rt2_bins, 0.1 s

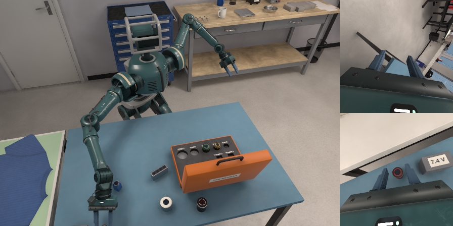R 550 -740 859, 51 -52 -68, -71 -70 0, 46. L 356 523 918, 70 0 -71, 71 -1 70, 60. Base. Camera 1025 -789 1857, -52 51 -69, 71 70 -3

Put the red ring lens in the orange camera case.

0 128 128 125 128 128 128 147 128 128 128 128 128 128 117 128 128 128
